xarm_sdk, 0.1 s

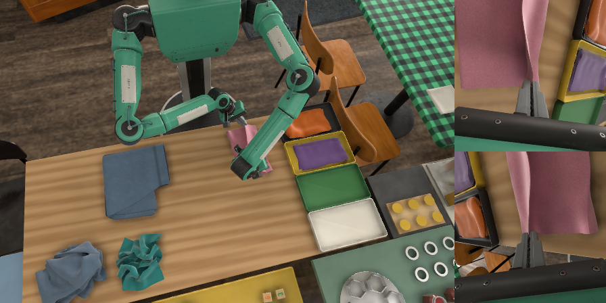R 397 137 68, 21 53 -82, 0 -84 -54, 2. L 621 157 61, -21 53 -82, 0 84 54, 2. Base. Camera 1040 -144 1293, -39 13 -91, 25 97 3
right.set_servo_cartesian([396.5, 137.0, 68.2, -146.9, -10.2, -6.6])
right.set_gripper_position(14)
left.set_servo_cartesian([620.9, 156.7, 60.6, 146.7, -10.1, -173.5])
left.set_gripper_position(15)
base.move(0.0, 0.0, 0.0)

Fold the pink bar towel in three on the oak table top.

right.set_servo_cartesian([396.3, 127.7, 61.1, -142.9, -9.6, -7.3])
right.set_gripper_position(23)
left.set_servo_cartesian([621.0, 148.0, 53.9, 142.7, -9.7, -172.8])
left.set_gripper_position(23)
